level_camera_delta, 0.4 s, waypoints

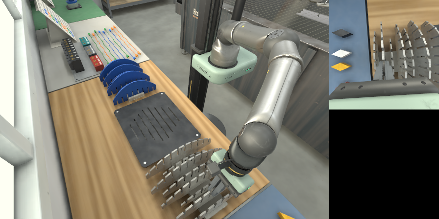R 134 556 181, -29 94 -18, -50 1 86, 5. Base. Camera 674, -2 74 68, 100 2 0

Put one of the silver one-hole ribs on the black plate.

R498402503500498500495
